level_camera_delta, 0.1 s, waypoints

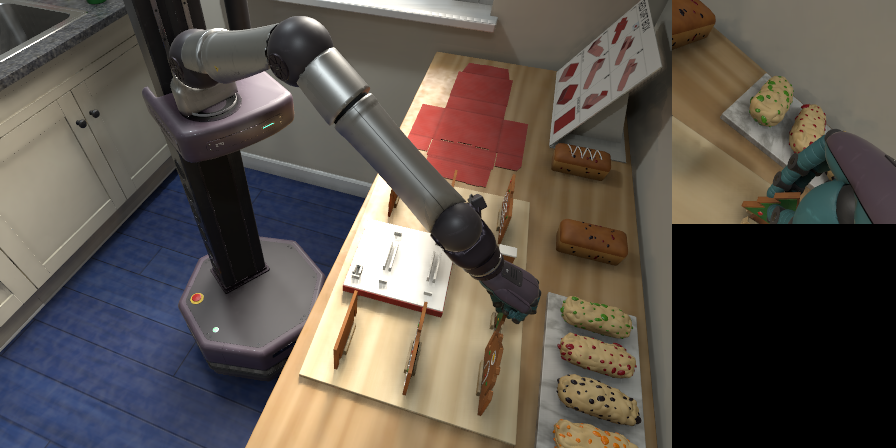R 300 700 421, 6 100 -2, 95 -6 -31, 1, tips 15 38 123, 23 54 125, 6 54 125, -10 40 60, -21 40 54. Base. Camera 1612, -1 74 67, 100 1 0

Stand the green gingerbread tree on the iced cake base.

R498475500500500500499t501508497i500495498m500496498r500501497l500501497 B500500500
